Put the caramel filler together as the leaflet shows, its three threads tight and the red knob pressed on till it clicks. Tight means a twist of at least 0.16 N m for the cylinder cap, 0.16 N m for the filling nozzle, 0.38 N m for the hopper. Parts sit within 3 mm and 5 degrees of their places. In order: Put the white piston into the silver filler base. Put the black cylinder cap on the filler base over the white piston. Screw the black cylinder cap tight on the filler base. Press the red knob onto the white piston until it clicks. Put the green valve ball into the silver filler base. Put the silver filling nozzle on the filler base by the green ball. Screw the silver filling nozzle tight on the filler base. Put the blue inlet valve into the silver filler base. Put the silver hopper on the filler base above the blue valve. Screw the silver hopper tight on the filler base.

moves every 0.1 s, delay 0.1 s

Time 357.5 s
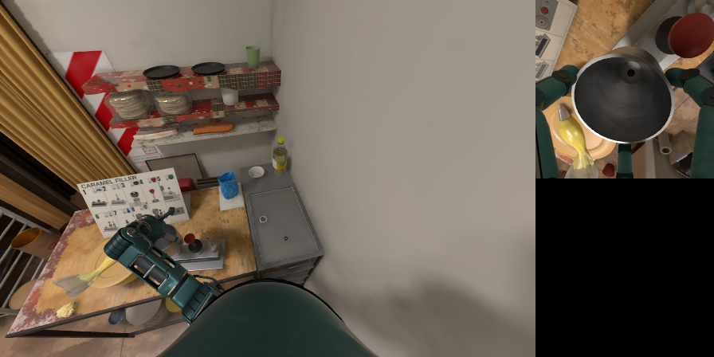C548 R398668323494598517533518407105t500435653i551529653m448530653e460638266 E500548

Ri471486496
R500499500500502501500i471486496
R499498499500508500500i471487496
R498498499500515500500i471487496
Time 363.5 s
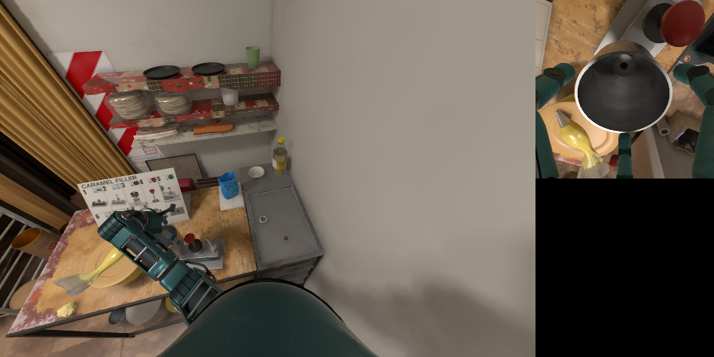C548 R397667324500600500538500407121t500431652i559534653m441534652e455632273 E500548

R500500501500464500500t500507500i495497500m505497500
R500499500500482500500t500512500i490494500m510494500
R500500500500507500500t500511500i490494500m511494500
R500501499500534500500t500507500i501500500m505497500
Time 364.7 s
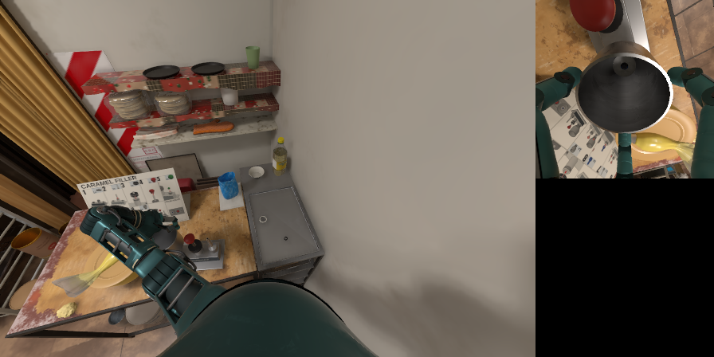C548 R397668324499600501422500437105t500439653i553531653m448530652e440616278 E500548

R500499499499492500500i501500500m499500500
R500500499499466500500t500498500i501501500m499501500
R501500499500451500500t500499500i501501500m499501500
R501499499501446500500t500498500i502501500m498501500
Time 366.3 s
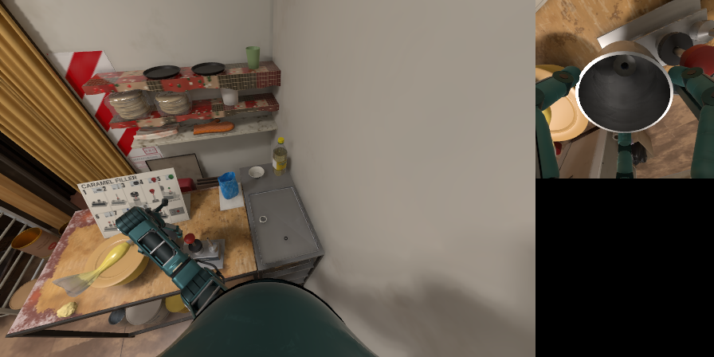C548 R397668323499600500566500425104t500438653i553531653m450529653e459634273 E500548

Rm527484496
R500500501
Ri471482497
Ri471482497m527484496
Ri471482497m526484496
Ri472482497m526483496
R500500501500504500500t500520499i473482497m525484496
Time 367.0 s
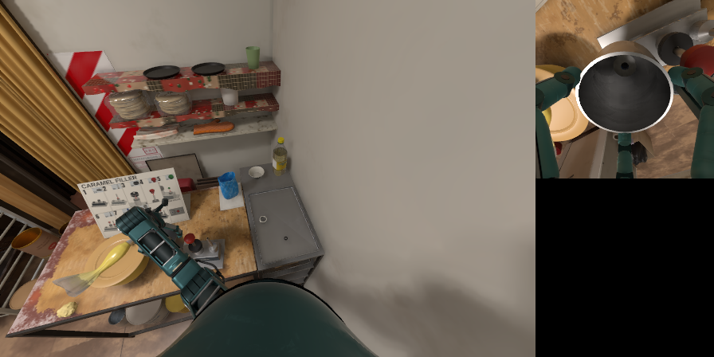C548 R397668324500600500566500425104t500439653i553531653m449529653e458634274 E500548

R501500502500523500500t500518499i476484497m522486497
R501500502499543500500t500516500i478485498m520486498
R501500502499553499500t500515500i480485499m519487498
R500500501500555499500i481486499m518487498
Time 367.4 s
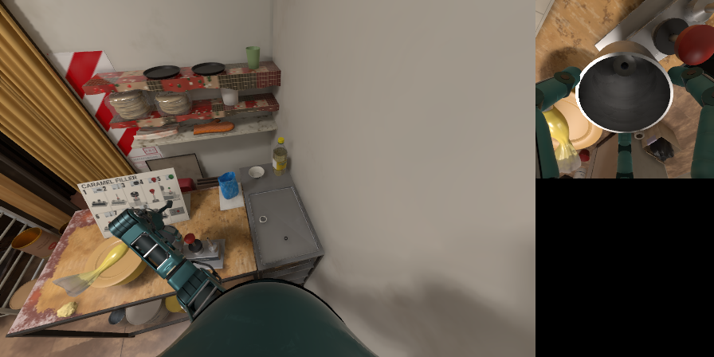C548 R397668324499600500528500404105t500438653i553531653m449529653e453631273 E500548

R501500501500555500500i482486499m517488499
R501500501500555500500t500514500i482486499m516488499
R501500501499554499500i483486499m516488499
R502500501499550500500t500510500i487490500m512491499
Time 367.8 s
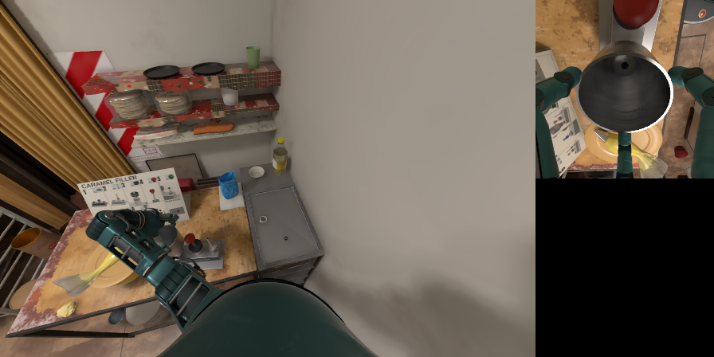C548 R397668324500600501447500415105t500438653i553531653m449529653e443620277 E500548

R502500501500531500500t500504500i496496500m504497500
R502500500500507500500t500499500i501500500m499500500
R502500500499478500500t500498500
R502501500499456500500t500498500i501500500m499501500
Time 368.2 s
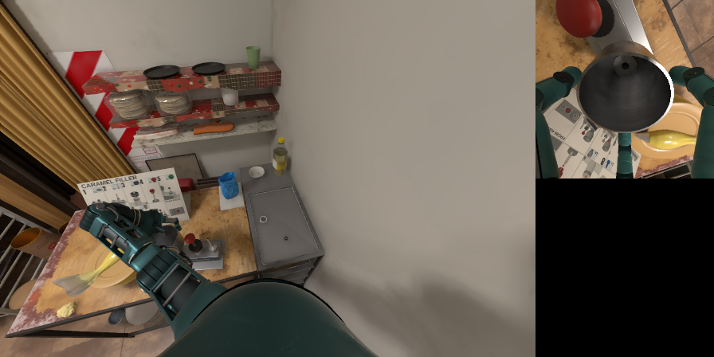C548 R397668324500600501423501436108t500438653i555532653m447531653e442617278 E500548

R501500499499447500500t500497500i501501500m499500500
R501500499500445501500t500494500i505503500m496502500
R501500499501444501500m495503500
R500500500501444501500i503502500
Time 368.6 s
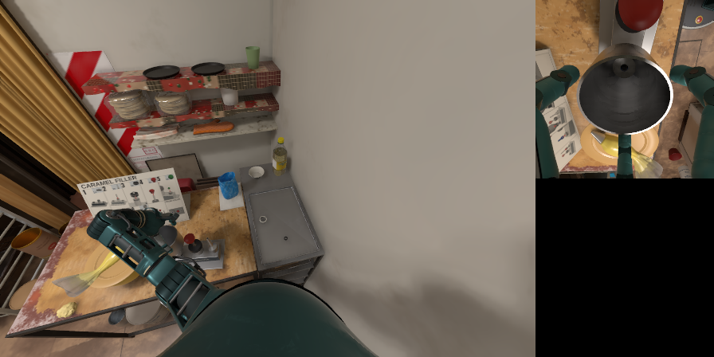C548 R398668324500600499491499400116t500433653i558534653m443533653e451629273 E500548

R500500501500446501500
R499500501500450501500t500507500i498499500m502499500
R499499501501468501500t500512500i493496500m508496500
R499499501500491501500t500512500i490494500m510494500
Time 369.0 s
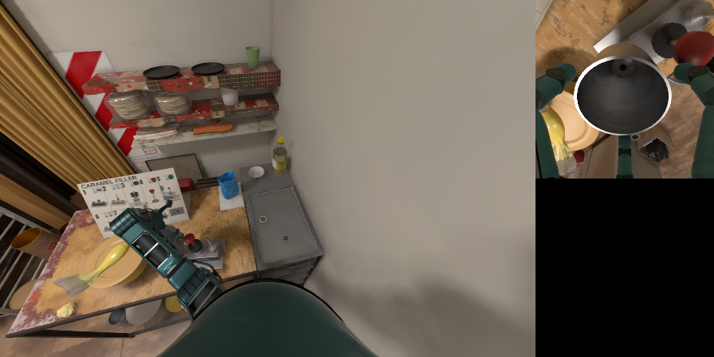C548 R397668324501600500562500422117t500435653i559534653m441534653e458634274 E500548

R499500499499520501500t500505500i490494500m510494500
R500501499500544500500t500496500i499499500m502499500
R500500499500553500500t500503501i492495501m510494501
R500500500500555500500t500510500i485491500m517490500
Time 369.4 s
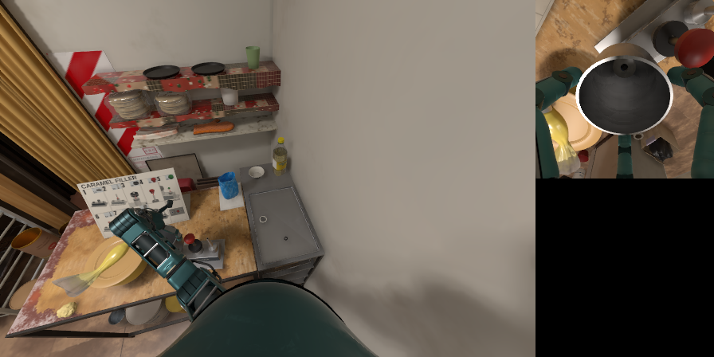C548 R397668324500600499518499402108t500437653i553531653m446531653e453631273 E500548

R500500501500556500500t500515500i482489499m519489499
R500500501500556499500i483490499
R500500502500555499500t500513500i483489499m517489499
R500500502501550499500t500510500i488492500m513492500
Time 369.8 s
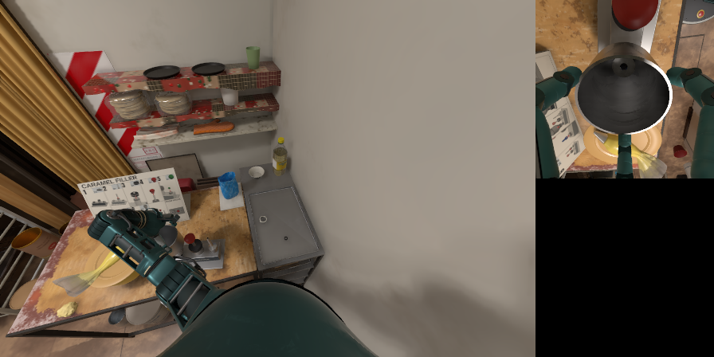C548 R397668324499600499447499415105t500438653i552530653m447530653e443620277 E500548

R501500502501531499500t500503500i496497500m504497500
R501500502500507500500t500499500i501500500m499500500
R501500502499478500500t500498500m499501500
R501500501499456500500t500498500i501500500m498501500
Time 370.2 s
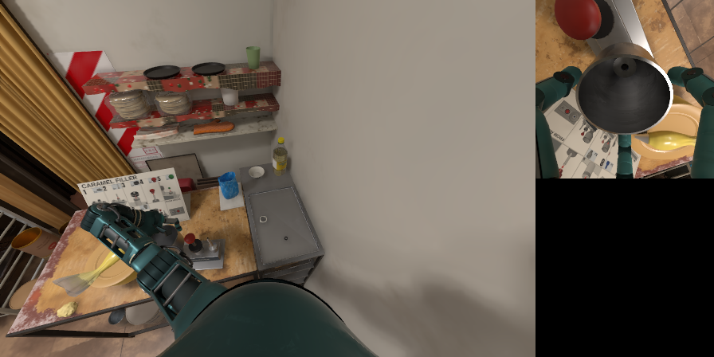C548 R397668325500600500424500436108t500437653i555532653m446531653e442617278 E500548

R501500499500447500500t500497500i501500500m498501500
R501500499501446501500t500495500i504502500m496503500
R500500500500446501500i504503500
R500500500500446500500m497502500
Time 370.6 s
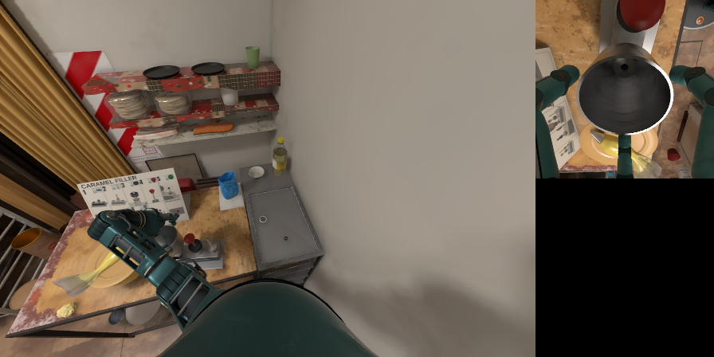C548 R397668324500600500492500400116t500433653i557533653m443533653e451629273 E500548

R500500501501446500500
R500500501500450501500t500506500i498499500m502499500
R501500500500468501500t500512500i492496500m508496500
R501500500500491501500t500512500i490494500m510494500
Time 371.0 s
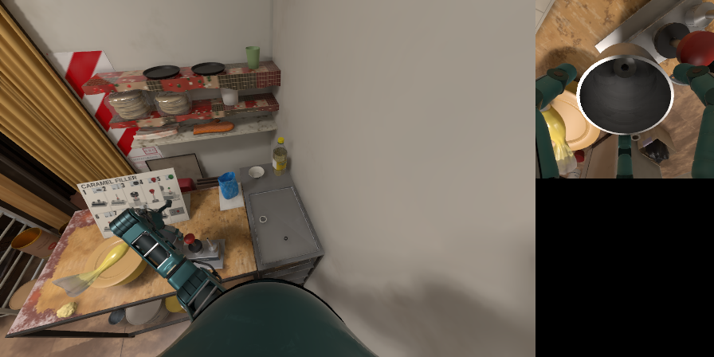C548 R397668324500600500564500424112t500437653i557533653m444533653e458634274 E500548

R500501499500521500500i490494500m510494500
R500501499499544499500t500498500i497498501m504498501
R499500499500553500500t500505500i490494500m511493500
R499500500500555500500t500512500i482490500m518489500
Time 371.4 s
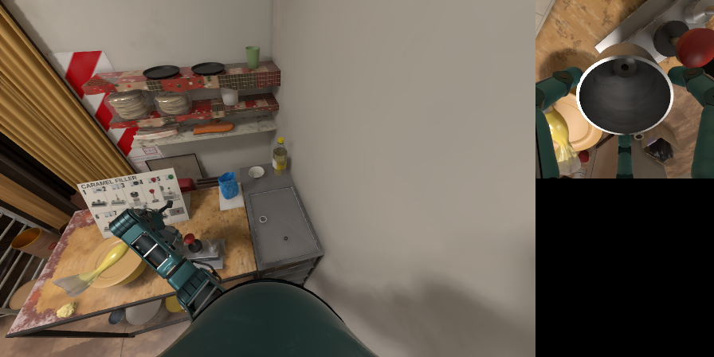C548 R397668324500600499528499404108t500438653i554531653m446531653e453631273 E500548

R499500501500556500500t500514499i481489499m518489499
R500500501500556499500t500513500
R500500501500556499500i482489499m517490499
R500500501500552499500i482489499
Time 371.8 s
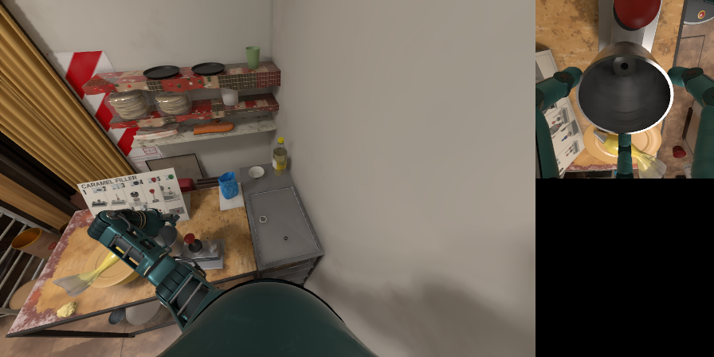C548 R397668324499600500448499414105t500439653i553531653m448530653e443620277 E500548

R501500501500532499500i482488499m516490499
R501500501500512499500i482488499m516489499
Ri482488500m516489500
Ri482488500m516489500
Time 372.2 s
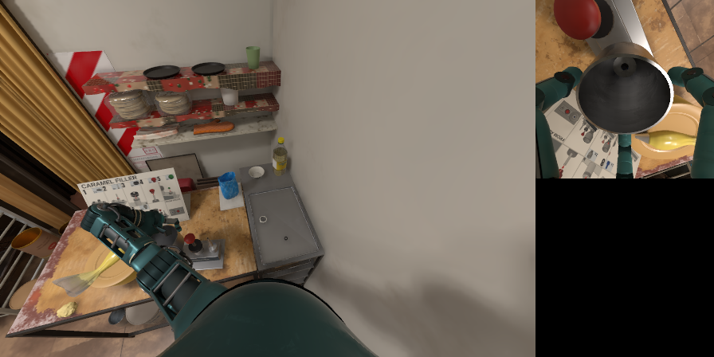C548 R397668325500600500419500441105t500439653i553531653m448530653e439614280 E500548

Rt500510500i487491500m512492500
R501500501500499500500t500503500i496497500m504497500
R501500500500495500500t500499500i501500500m499500500
R500500500500477500500t500498500
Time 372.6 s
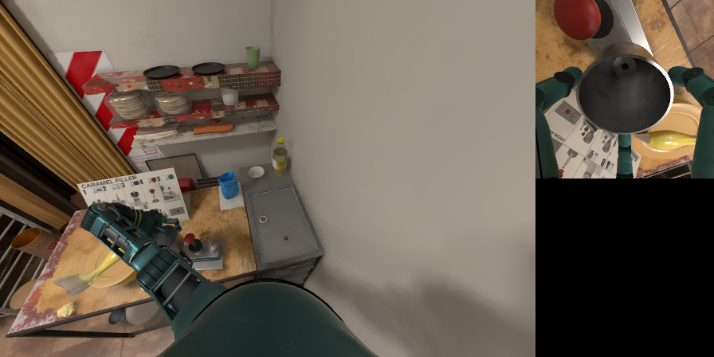C548 R397668324500600500421500439107t500438653i554531653m447531653e440615279 E500548

R500500500500457500500t500498500i501501500m499501500
R501500500500448500500t500498500i501501500m498501500
R501500500500446500500t500494500i505503500m495503500
R501499501500446500500i506503500m495503500
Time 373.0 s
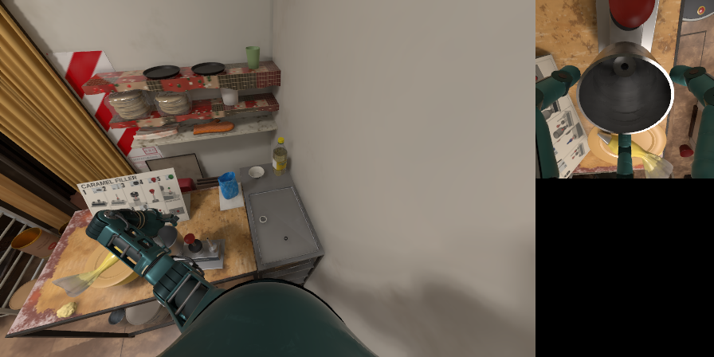C548 R397668324500600500481500402114t500434653i557533653m444532653e448627274 E500548

R501499500500446500500i503502500
R501500500500446501500t500499500
R501501500500450501500t500507500i498499500m502499500
R501500501501468501500t500513500i493496500m507496500
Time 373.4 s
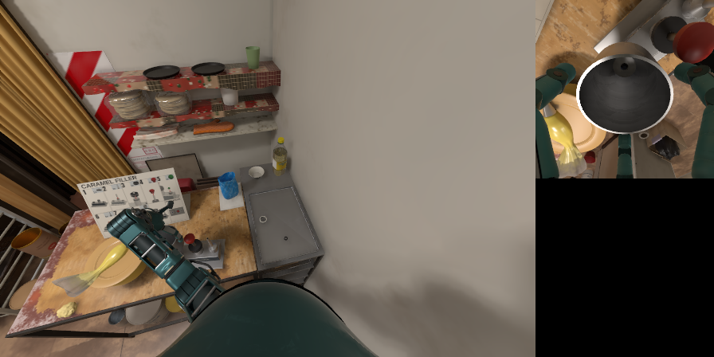C548 R397668324500600500557500418120t500432653i560535653m441534653e457633273 E500548

R500500501501492500500i490494500m510494500
R500501499499521500500i490494500m510494500
R501501499499543500500t500496500i499499500m503498500
R500501499500553500500t500503500i492495500m509495500
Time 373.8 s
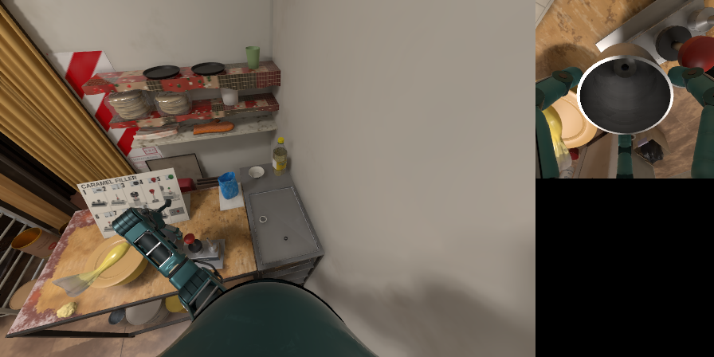C548 R397668324499600500538500407108t500438653i554531652m446531652e456632273 E500548

R500500499500555499500t500511500i485491500m516490500
R500499500500555499500t500515500i483489500m518489500
R500499501500555500500i484490500m517489500
R500499500500555500500i484490500m517489500
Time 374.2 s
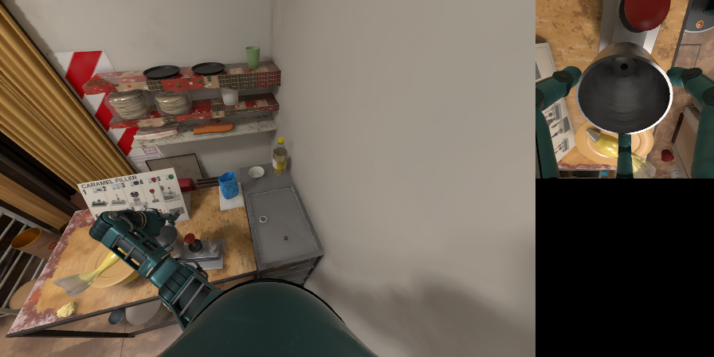C548 R397669324499600500448500415105t500438653i552530653m448530653e446624275 E500548

R500499501500551500500t500510500i488492500m513492500
R501499501500531499500t500504500i496497500m504497500
R501499501500506499500t500499500i501500500m499500500
R500500501500478500500t500498500m499501500
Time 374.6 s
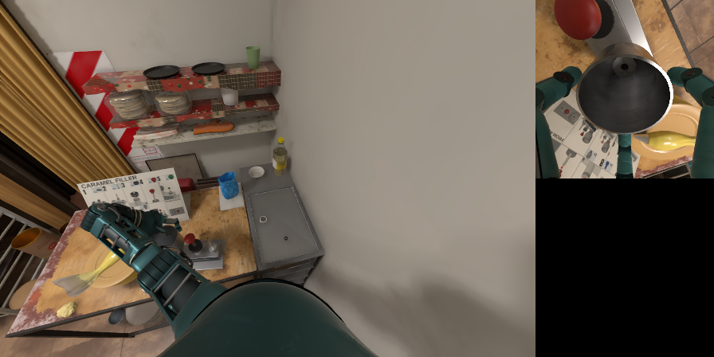C548 R397668324500600500421500439107t500437653i554531653m447531653e440615279 E500548

R500500500500456501500t500498500i501501500m499501500
R501500500500447500500t500497500i501500500m498501500
R501500500500446500500t500495500i504502500m495503500
R501500500500446500500i504503500m495503500
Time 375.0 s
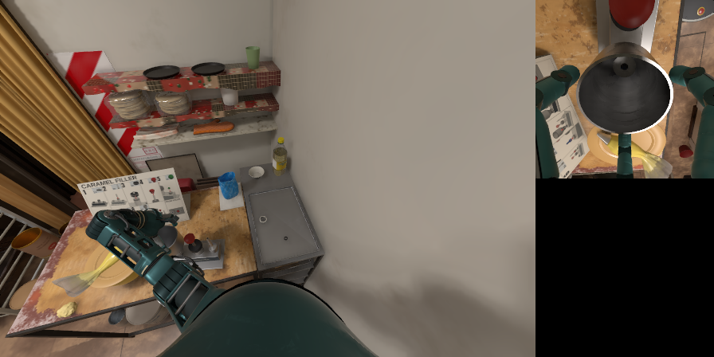C548 R397668324500600500482500402114t500434653i556532653m444532653e448627274 E500548

R501501500500446501500
R501501501500446501500
R501500500501450501500t500506500i498499500m502499500
R501500500501469501500t500512500i493496500m507496500
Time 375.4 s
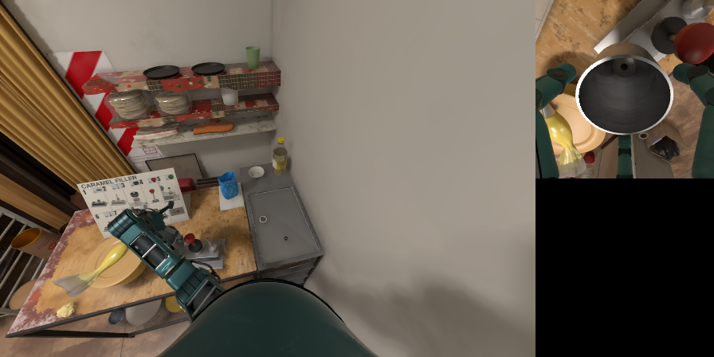C548 R397669324500600500558500418119t500433653i559534653m441534653e458634273 E500548

R501500500500492500500t500512500i490494500m510494500
R500500499499520500500t500502500i490494500m510494500
R500500499499543500500t500499500i498499500m503498500
R500500499500553500500t500506500i491495500m510494500
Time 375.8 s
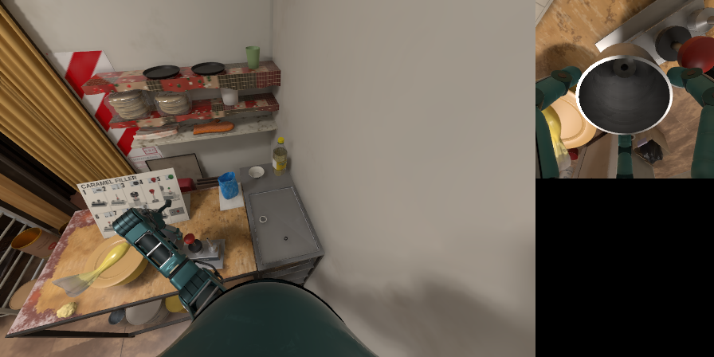C548 R397669324500600500538500408108t500436653i553530652m446531652e456633273 E500548

R499500500500556500500t500514500i484491500m517490500
R499500500500556499500t500515500i483490500m518489500
R499500501500555499500i484490500m517489500
R499500501500555500500i484490499
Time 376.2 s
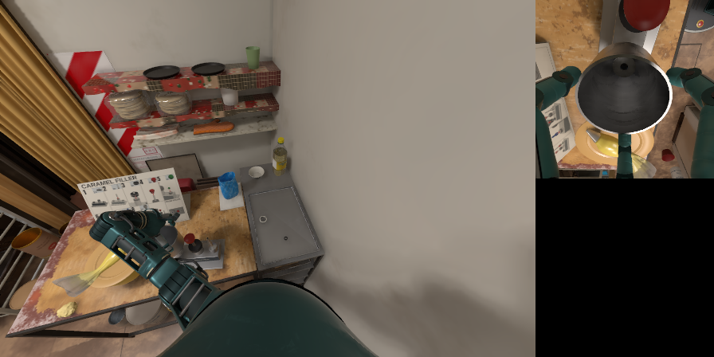C548 R397669324499600500448500415105t500438653i552530653m448530653e445624275 E500548

R499500501500551500500t500511500i488492500m512492500
R500500501500531499500t500504500i496497500m504497500
Rt500499500i501500500m499500500
Rt500498500m499501500
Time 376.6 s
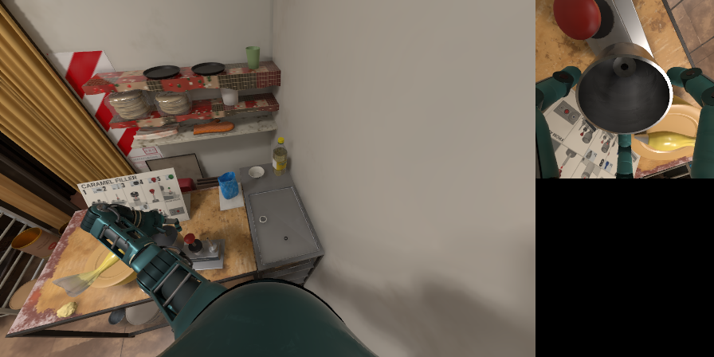C548 R397669324500600501420500440107t500437653i553531653m447531653e440615279 E500548

Rt500498500i501501500m498501500
Rt500497500i501501500m498501500
Rt500495500i505503500m495503500
Ri506504500
Rt500498500i504502500
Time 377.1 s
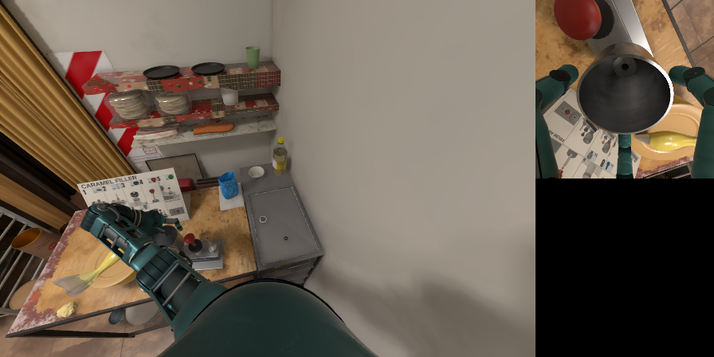C548 R397669324500600500420500440116t500432653i557533653m443533653e439614279 E500548

R500500500500490500500
R499500500500468501500
R500500500500452500500
R501500500500447500500
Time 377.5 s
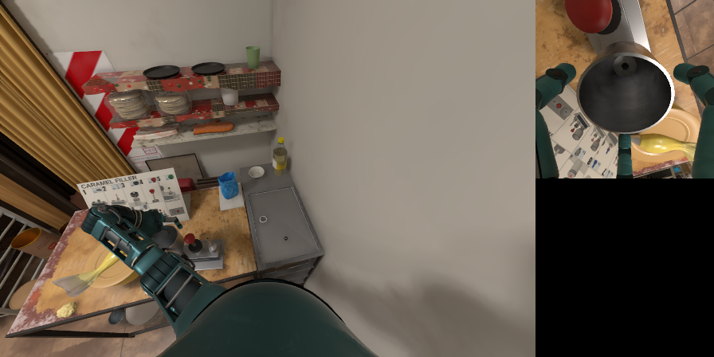C548 R397669324500600500443500418120t500431653i559534653m441534653e445622276 E500548

R501500500500447500500
R501500500500446500500
R500500500500446500500
R501500501500447501500
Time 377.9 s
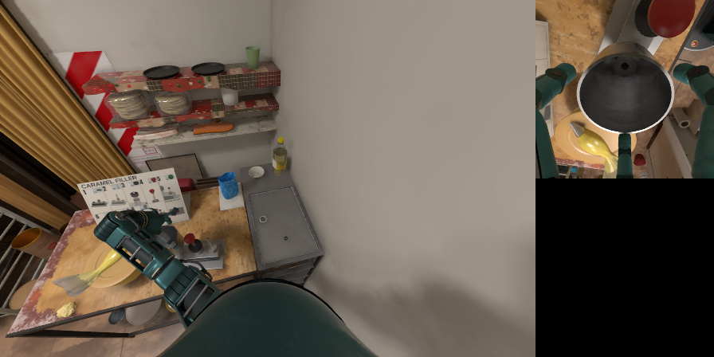C548 R397669324500600499520499402120t500431653i559534653m441534653e454631273 E500548

R501500501500456501500t500506500i496498500m504498500
R501501500501477501500t500512500i491495500m509495500
R500501500500503500500t500512500i490494500m510494500
R500501499499531500500i497498500m509495500
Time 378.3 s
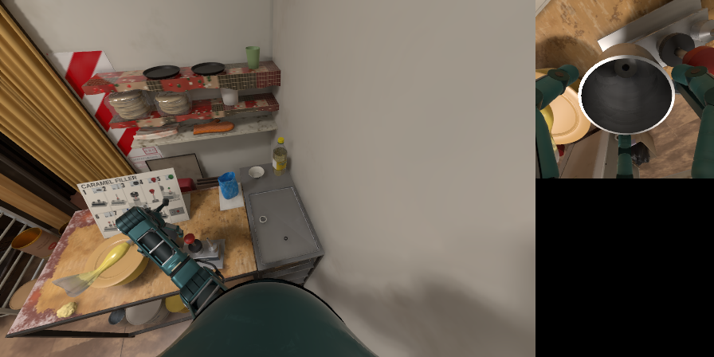C548 R397669324500600500564501423108t500439653i555532653m446531653e458633273 E500548

R499500499499549500500t500497500i497498500m504498500
R499500499500555500500t500503500i489493500m511494500
R500500500500556499500t500511500i480489499m517490499
R499500501500555499500t500514500i480488499m517490499
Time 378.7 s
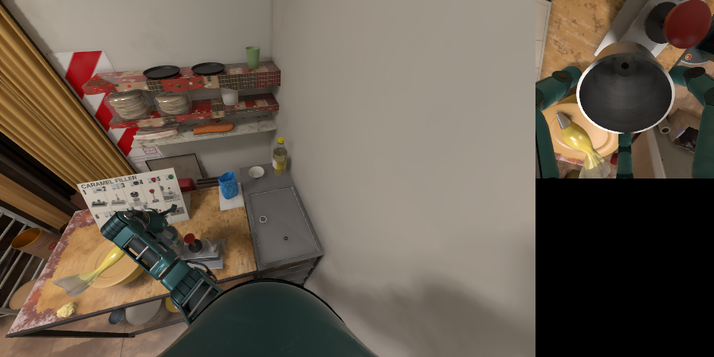C548 R397669324499600500500500400106t500438653i554531652m448530652e450628274 E500548

R499499501500556499500
R499499501500556499500i481488499
R500499500500545499500t500507500i489493500m509495500
R499499500500522499500t500501500i499499500m501500500
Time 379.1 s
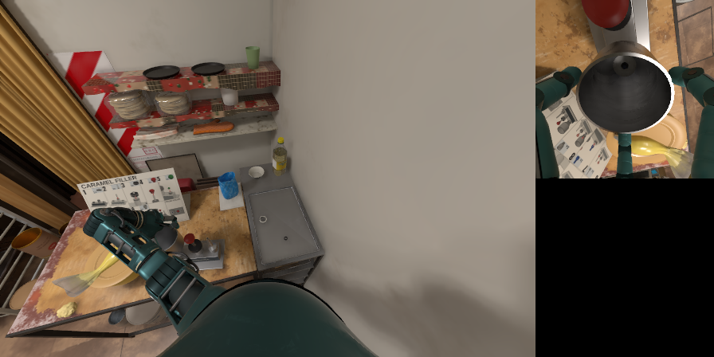C548 R396669324499600500427500432105t500438653i554531652m449529652e440615279 E500548

R499499500500495500500t500499500i501500500m499500500
R499499500500469500500t500499500i501501500m498501500
R501500499500452500500t500498500i501501500
R502500499500446500500t500498500i501501500m497502500
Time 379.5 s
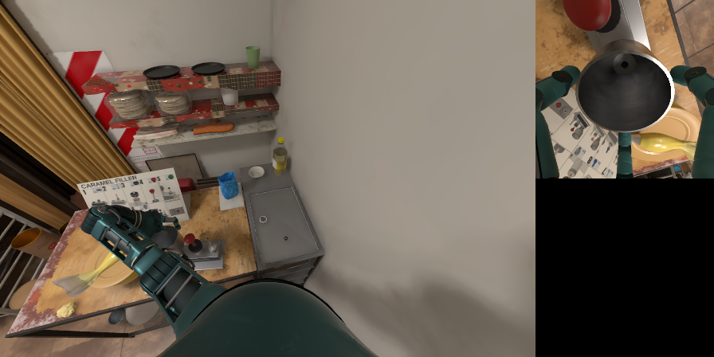C548 R396669324500600500442500418110t500436653i556533652m448530652e444622276 E500548

R502500500500446500500t500494500i504502500m493504500
R501500501500447500500t500496500
R501501500500447500500
R502501500500446500500
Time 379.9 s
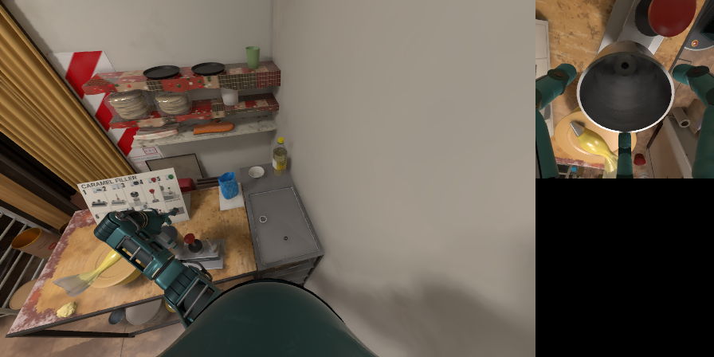C548 R396669324500600499520499402120t500431653i559534652m442534653e454631273 E500548

R501500501501456501500t500509500i494497500m505497500
R501500501501477501500t500515500i489494500m510494500
R501500500500503500500t500513500i489493500m510494500
R500500499499531500500t500501500i499499500m503498500
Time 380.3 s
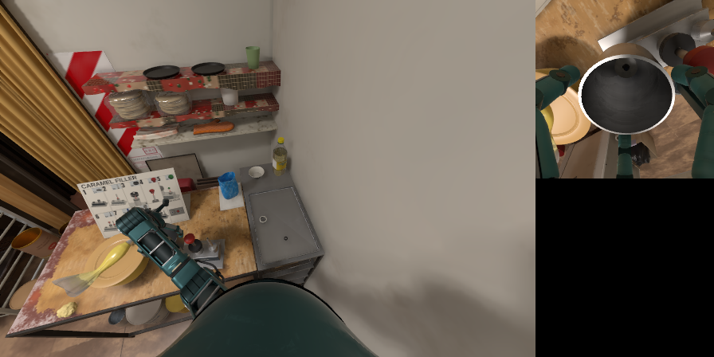C548 R397669324499600501564501424107t500440653i554531652m446531652e458634273 E500548

R500500499499549500500i492496501m507496501
R500500499500555500500t500507500i484491500m514492500
R500500500500556499500t500513500i478487499m519489499
R499500500500556499500i480488499
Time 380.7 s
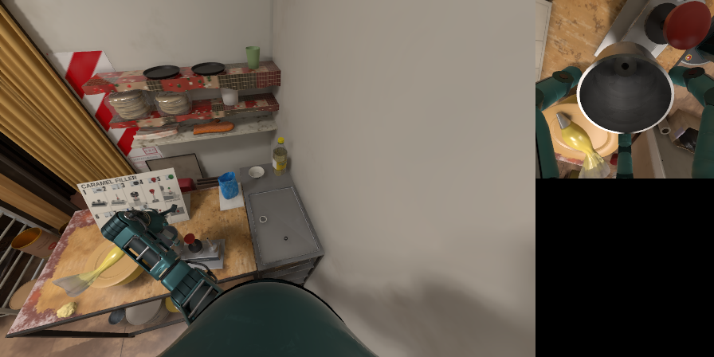C548 R397669324499600500500500400106t500438653i553531652m448530653e450628274 E500548

R499500500500555499500t500513500
R499500500500555500500i480488499
R500500501500545500500t500507500i489493500m509494500
R500500501500523499500t500501500i499499500m501500500
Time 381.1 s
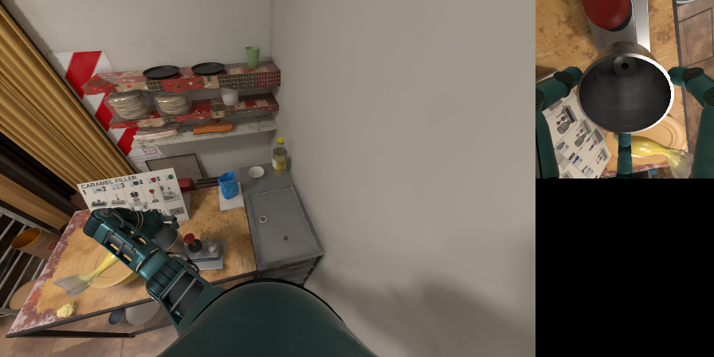C548 R397669324499600500423500436105t500439653i553531652m448530653e440616279 E500548

Rt500499500i501500500m499500500
Rt500498500i501501500m499501500
Rt500498500i501501500m498501500
Rt500497500i502501500m498501500
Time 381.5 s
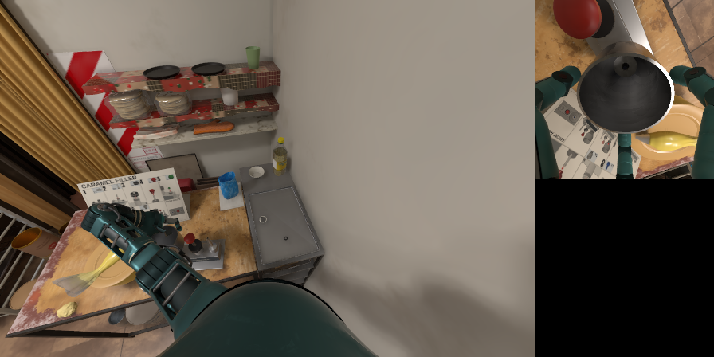C548 R397669325500600500420500440111t500436653i556532652m446531652e439614279 E500548

Rt500495500i505503500m494503500
Ri504502500
hold
R500500500500486500500
R501500500499464500500
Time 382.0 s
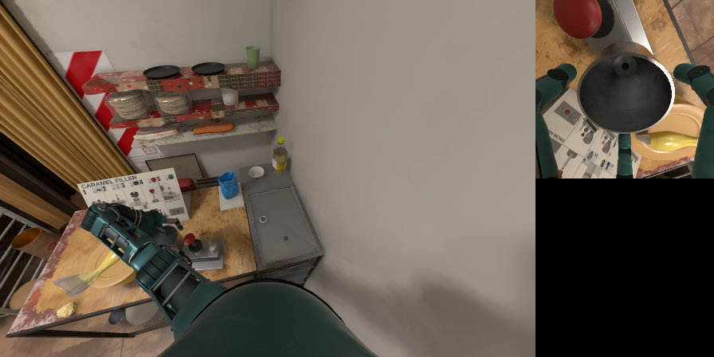C548 R397669325500600500421500438120t500432653i560534652m441534653e440616279 E500548

R502500499500450500500
R501500499500446501500
R501500499500446500500
R501500501501447500500
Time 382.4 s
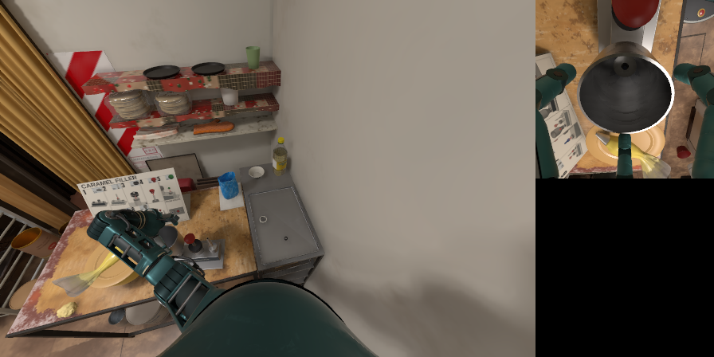C548 R397669324500600499484499401120t500431653i560534652m441534653e450628274 E500548

R501500501501446501500
R501500501500446500500t500502500i499499500
R501500501500460500500t500509500i494496500m505497500
R501500501500482501500t500513500i489494500m510494500
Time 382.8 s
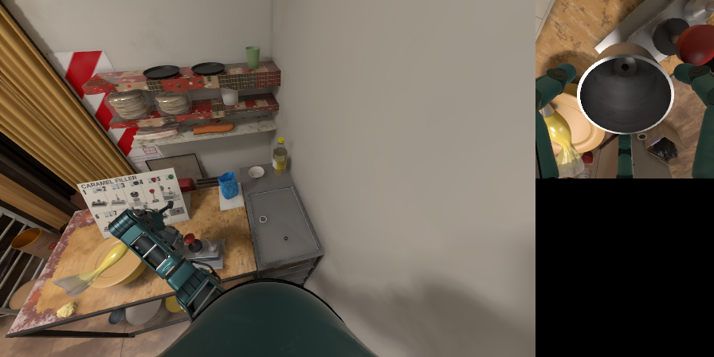C548 R397669324500600500563500422117t500434653i558533652m442534652e458633274 E500548

R501501500500510500500t500510500i489493501m510494500
R500501500499536500500t500501500i499499500m501500500
R499501500499550500500i492495501m508495501
R499500500500555500500t500507500i484491500m516491500
